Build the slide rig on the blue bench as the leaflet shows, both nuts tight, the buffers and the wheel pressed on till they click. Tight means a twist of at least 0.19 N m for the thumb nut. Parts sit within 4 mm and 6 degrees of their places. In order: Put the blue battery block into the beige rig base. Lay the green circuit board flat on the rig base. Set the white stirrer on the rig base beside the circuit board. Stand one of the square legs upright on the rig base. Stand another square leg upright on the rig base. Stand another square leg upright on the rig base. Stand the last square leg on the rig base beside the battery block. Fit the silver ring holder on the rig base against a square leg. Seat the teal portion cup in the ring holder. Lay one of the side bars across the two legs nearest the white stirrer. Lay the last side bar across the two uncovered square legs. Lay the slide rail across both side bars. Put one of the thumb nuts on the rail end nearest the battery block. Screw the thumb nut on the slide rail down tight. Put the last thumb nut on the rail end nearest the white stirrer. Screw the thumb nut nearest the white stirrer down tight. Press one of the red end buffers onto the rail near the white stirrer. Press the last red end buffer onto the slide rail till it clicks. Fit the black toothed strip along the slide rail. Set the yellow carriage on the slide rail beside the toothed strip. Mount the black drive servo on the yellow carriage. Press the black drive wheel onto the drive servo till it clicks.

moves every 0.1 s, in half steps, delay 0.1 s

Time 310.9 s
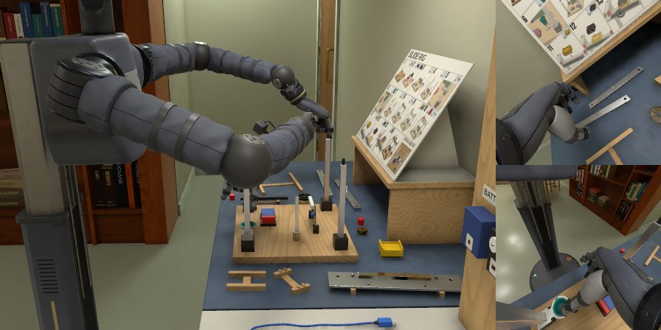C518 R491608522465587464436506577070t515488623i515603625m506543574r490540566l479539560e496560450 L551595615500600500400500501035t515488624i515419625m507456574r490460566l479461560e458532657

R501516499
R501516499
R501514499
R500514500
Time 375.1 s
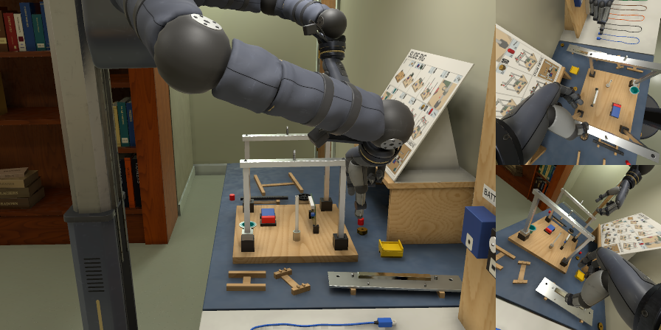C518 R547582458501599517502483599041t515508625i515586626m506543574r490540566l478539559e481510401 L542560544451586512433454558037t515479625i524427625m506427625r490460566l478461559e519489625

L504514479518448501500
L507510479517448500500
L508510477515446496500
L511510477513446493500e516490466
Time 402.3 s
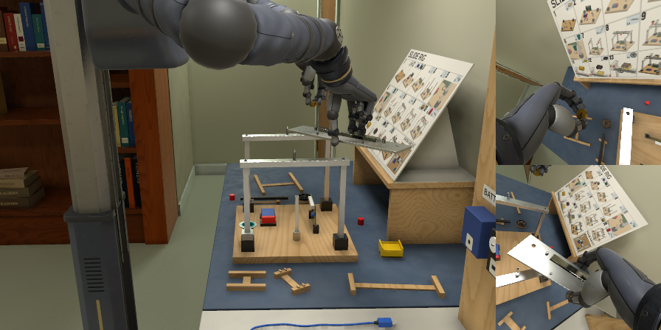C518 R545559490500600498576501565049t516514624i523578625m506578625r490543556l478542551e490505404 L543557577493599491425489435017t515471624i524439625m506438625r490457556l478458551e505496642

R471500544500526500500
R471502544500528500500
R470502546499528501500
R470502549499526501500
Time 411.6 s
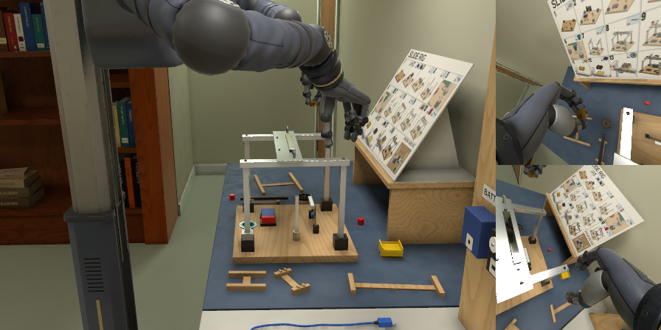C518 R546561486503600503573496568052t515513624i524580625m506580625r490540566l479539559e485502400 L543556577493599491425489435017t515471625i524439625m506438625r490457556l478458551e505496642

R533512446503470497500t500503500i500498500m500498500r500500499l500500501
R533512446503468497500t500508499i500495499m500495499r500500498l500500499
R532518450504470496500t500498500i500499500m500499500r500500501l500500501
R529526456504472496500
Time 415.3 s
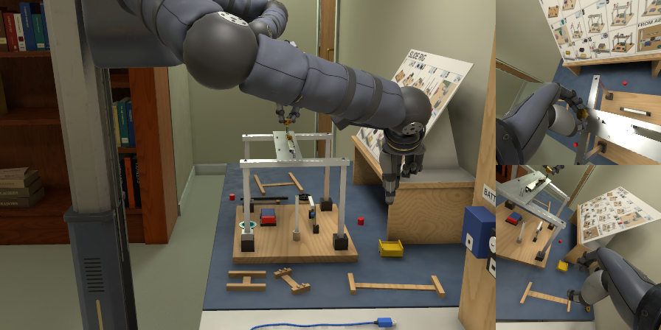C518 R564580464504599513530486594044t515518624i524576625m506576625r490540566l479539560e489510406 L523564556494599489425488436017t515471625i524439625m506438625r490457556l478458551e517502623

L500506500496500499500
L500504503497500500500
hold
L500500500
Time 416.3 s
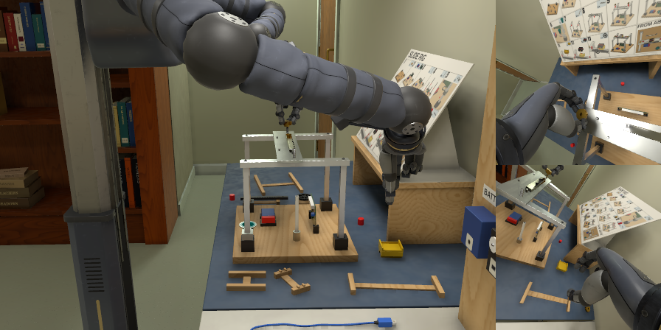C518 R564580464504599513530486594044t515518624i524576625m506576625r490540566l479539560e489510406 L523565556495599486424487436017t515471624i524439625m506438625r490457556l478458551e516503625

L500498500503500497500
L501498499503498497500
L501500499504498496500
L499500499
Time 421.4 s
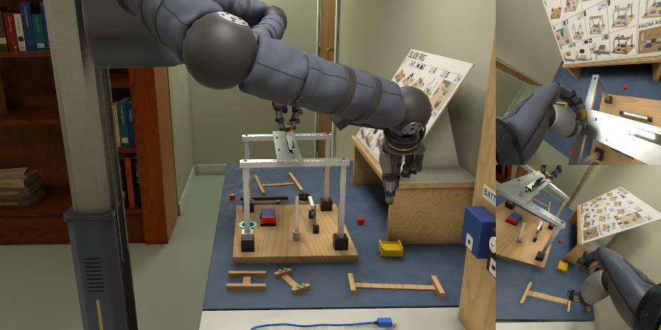C518 R564580464504599513530486594044t515518624i524576625m506576625r490540566l479539560e489510406 L523568556501599490424494435018t515471624i524439625m506438625r490457556l478458551e517506621

hold
L500502500
Le504496499
L500504500
hold
L499504501
hold
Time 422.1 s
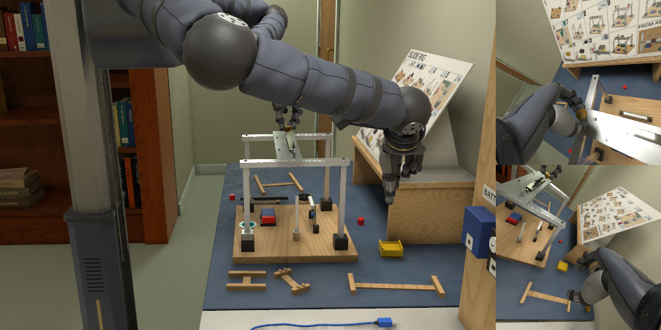C518 R564580464504599513530486594044t515518624i524576625m506576625r490540566l479539560e489510406 L523569556502599490424494435017t515471624i524440625m506438625r490457556l478458551e517506621

hold
L500506500
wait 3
L499504501501508501500t502489497i498509497m500502499
L499504501501516501500t502488497m500503499
L499504501500526500500
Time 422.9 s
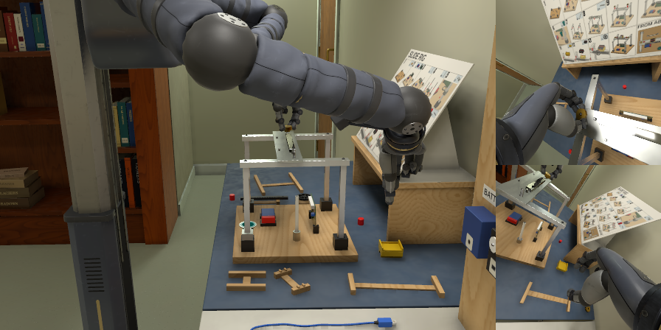C518 R564580463504599513530486594044t515518624i524576625m506576625r490540566l479539560e489510406 L523569556501600490422495438017t516471624i524440625m506439625r490457556l478458551e517505622

L499502501500532500500t501488497
L499502501500536500500m500502500e495472523
L499504501500536500500
L500504500500536500500
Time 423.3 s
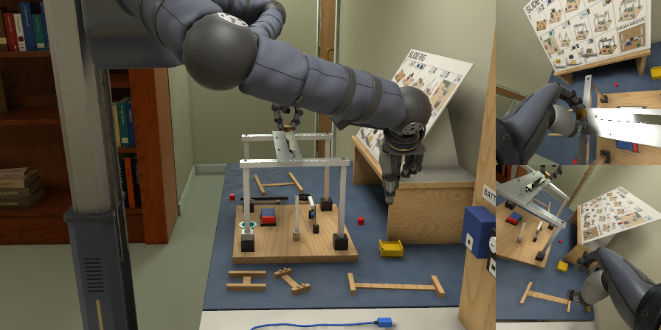C518 R564580464504599513530486594044t515518624i524576625m506576625r490540566l479539560e489510406 L523569556499600490409495458017t516471624i524440625m506439625r490457556l478458551e516500627

L501504501500536500500
L501502501500538500500
L500502500500538503500
L500504500500536503500e488474524
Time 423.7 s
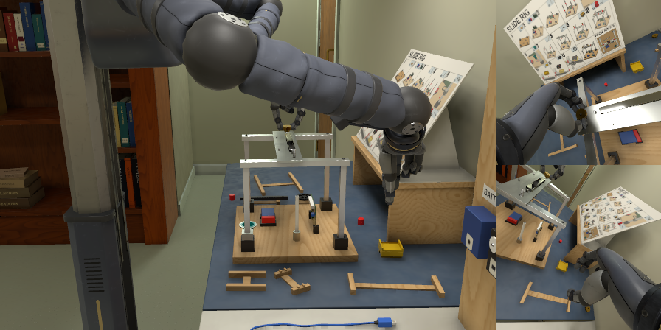C518 R564580464504599513530486594044t515518624i524576625m506576625r490540566l479539560e489510406 L523569556496600491401495484017t516471624i524440625m506439625r490457556l478458551e513495633

L501504501500536500500e488474521
L500504500500536500500e486476523
L500504500500536500500e486478523
L500502500500536500500e486478520
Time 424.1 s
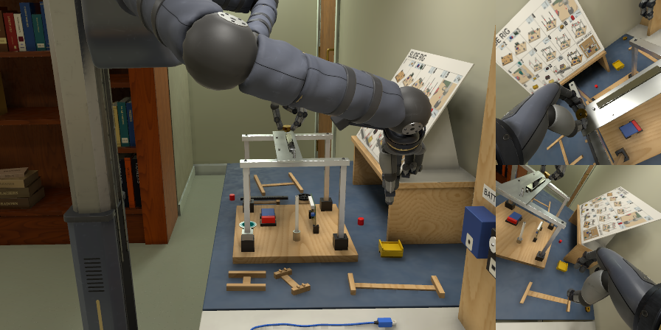C518 R564580463504599513530486594044t515518624i524576625m506576625r490540566l479539560e489510406 L523569555493600493401494511017t516471624i524440625m506439625r490457556l478458551e510489637

L501502501500536500500
L501504501500536500500e481488523
L499502501500536500500e478496523
L499502501499536501500t500488497m500502499e479494522
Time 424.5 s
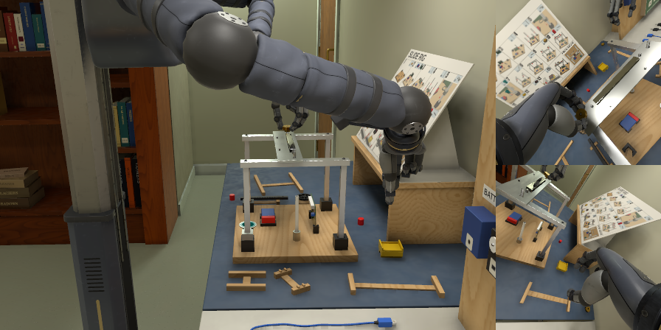C518 R564580464504599513530486594044t515518624i524576625m506576625r490540566l479539560e489510406 L523569555492600495407494537017t516471624i524440625m506439625r490457556l478458551e506486642

Re501496499 L500504500499536501500e483492517
L501502501500534500500e485494516
L501502501500534500500
L501502499500528500500
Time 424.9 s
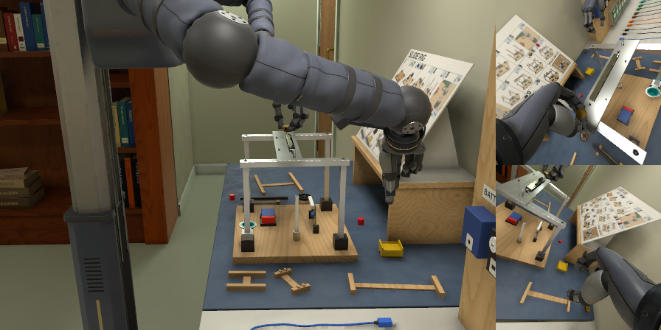C518 R564580464504599513530486594044t515518624i524576625m506576625r490540566l479539560e489510405 L523569555491600497420494560017t515471624i524440625m506438625r490457556l478458551e504484645

L501504499500520500500e500494500
L500504500500512500500
hold
hold
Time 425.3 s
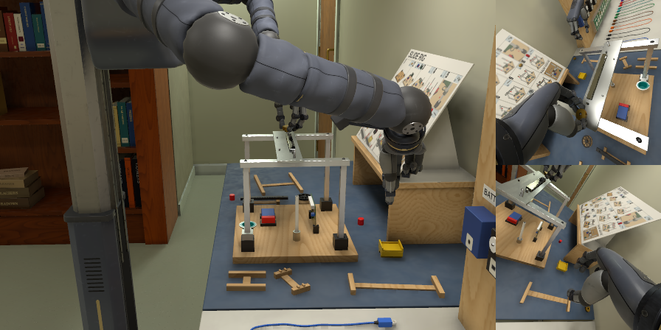C518 R564580463504599513530486594044t515518624i524576625m506576625r490540566l479539560e490510405 L523569555491600498429495570017t515471624i524440625m506438625r490457556l478458551e504482645

hold
L500502500500506500500
L499502499501516501500e501496499
L500502500501526501500e501494499
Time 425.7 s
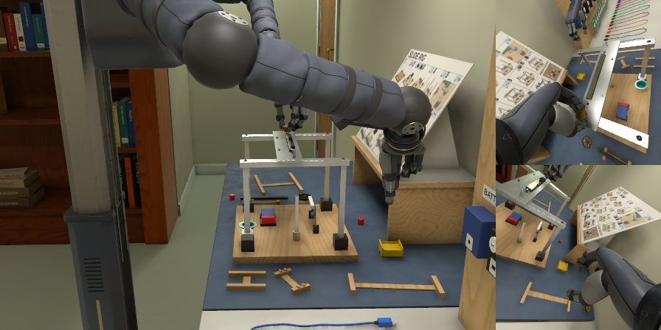C518 R564580464504599513530486594044t515518624i524576625m506576625r490540566l479539560e490509405 L523569555490600499433494574017t515471624i524440625m506438625r490457556l478458551e504482645

L500502500500532500500e504486499
L500502500500534500500e508482494
Re503494500 L499504499500536500500e514476486
L499504499500536500500e520470480
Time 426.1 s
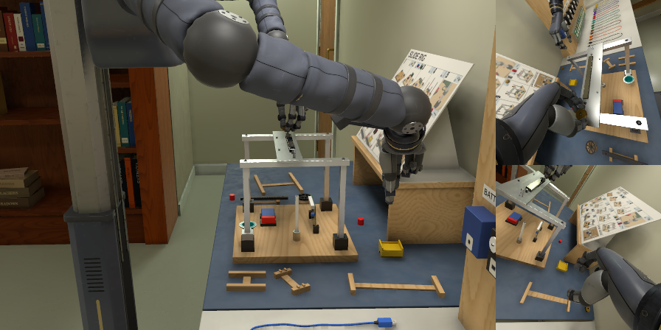C518 R564580464504599513530486594044t515518624i524576625m506576625r490540566l479539560e490509406 L523569555490600501454494588017t515471624i524440625m506438625r490457556l478458551e505478643

L497502500500536500500e521466476
L499502501501536501500e524464470
L500502500501534501500e519476474
L500502500500534500500e508500491
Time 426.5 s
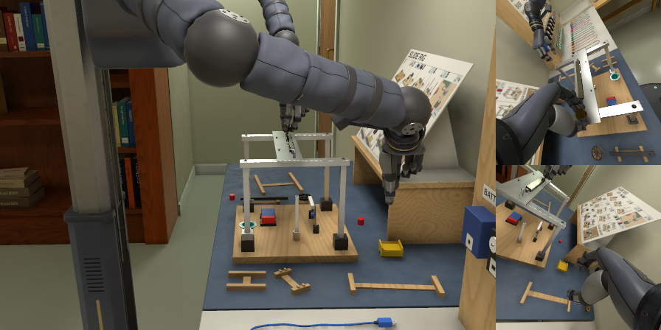C518 R564580463504599513530486594044t515518624i524576625m506576625r490540566l479539560e490509405 L523569555491600504478494597017t515471624i524440625m506438625r490457556l478458551e510471638

L499502501500536500500e500526503
L499502501500536500500e495540511
L497502500499536501500e497538506
L497502500500536503500
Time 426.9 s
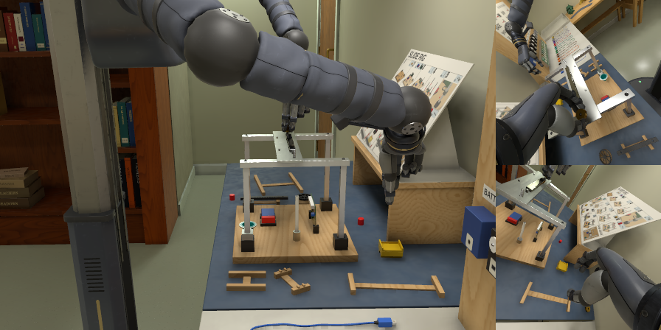C518 R564580464504599513530486594044t515518624i524576625m506576625r490540566l479539560e490509405 L523569555493600506505495600017t515471624i524440625m506438625r490457556l478458551e509477639

L499502499501536501500
L499502499500536500500
L497500500500538500500
L497502500500538500500
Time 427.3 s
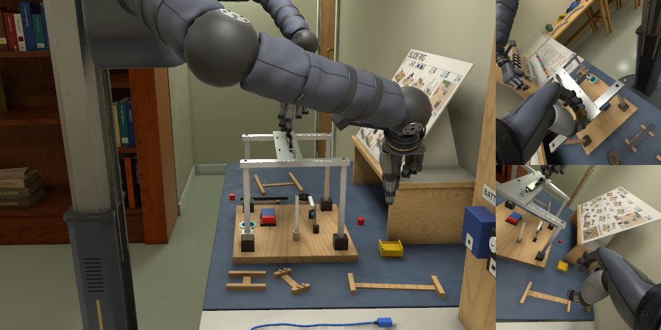C518 R564580463504599513530486594044t515518624i524576625m506576625r490540566l479539560e490509405 L523569555494600507528494596017t515471624i524440625m506438625r490457556l478458551e510480638

L499502501500536500500e515508481
L499502501501536501500e518504476
Re499502501 L497500500501536501500e517506477
L499502499500536500500e517506477
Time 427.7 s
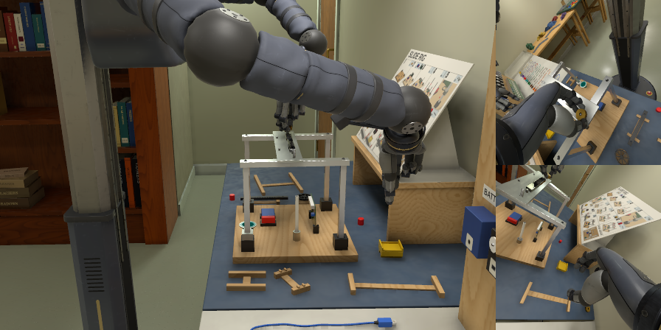C518 R564580463504599513530486594044t515518624i524576625m506576625r490540566l479539560e490509406 L523569555496600509556494583017t515471624i524440625m506438625r490457556l478458551e514483633

L499502501500536500500
L499500501500536500500
L499502501501534501500
L499502499501528501500
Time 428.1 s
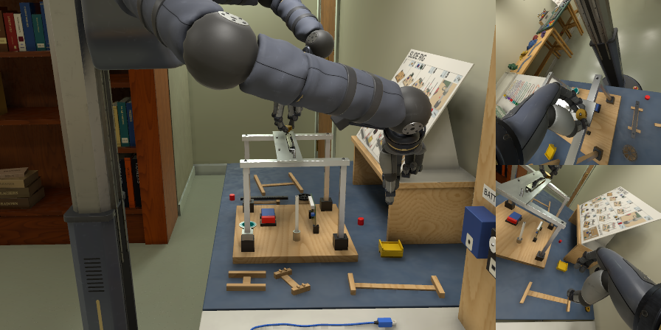C518 R564580464504599513530486594044t515518624i524576625m506576625r490540566l479539560e490510405 L523569555499600510576495565017t515471624i524440625m506438625r490457556l478458551e518484628

L499502499500520500500
hold
hold
hold
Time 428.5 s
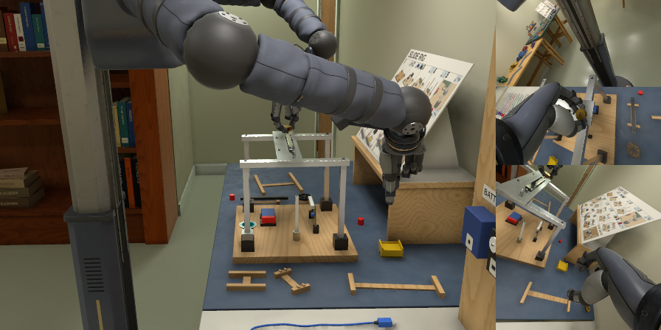C518 R564580463504599513530486594044t515518624i524576625m506576625r490540566l479539560e490510405 L522569555500600509581495558017t515471624i524440625m506438625r490457556l478458551e519485626

Lt501494499i499504499m500501500
Lt501500500i500501500m500501500
Lt500501500i500498500m500498500
Lt500502500i500497500m500497500
Lt500503500i500496500m500495500
